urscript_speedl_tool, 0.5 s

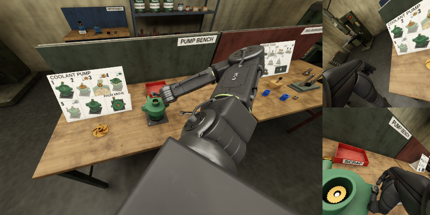R 42 479 480, -12 98 14, 46 -7 89, 14, tips 14 21 90, 14 58 92, 5 37 62, -8 33 55, -18 33 50. L -476 292 121, 0 100 0, 83 0 -56, 81, tips 13 10 103, 18 -89 104, 3 -90 105, -11 -90 102, -24 -88 86. Base. Head -56 48. Camera 598, 0 74 67, 100 0 0

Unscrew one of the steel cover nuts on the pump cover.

speedl(in_tool([-0.001, 0.001, -0.001, 0.01, 0.00, -0.03]), a=5) # right
rq_move(241) # right
set_thumb([0.001, 0.011, -0.001]) # right
set_index([0.002, -0.018, 0.000]) # right
set_middle([0.000, 0.000, 0.000]) # right
set_ring([0.000, 0.000, 0.000]) # right
set_little([0.000, 0.000, 0.000]) # right
speedl(in_tool([0.000, 0.000, 0.000, 0.00, 0.00, 0.00]), a=5) # left
rq_move(0) # left
set_thumb([0.000, 0.000, 0.000]) # left
set_index([0.000, 0.000, 0.000]) # left
set_middle([0.000, 0.000, 0.000]) # left
set_ring([0.000, 0.000, 0.000]) # left
set_little([0.000, 0.000, 0.000]) # left
set_base([0.000, 0.000, 0.000])
set_head([0.00, 0.00])
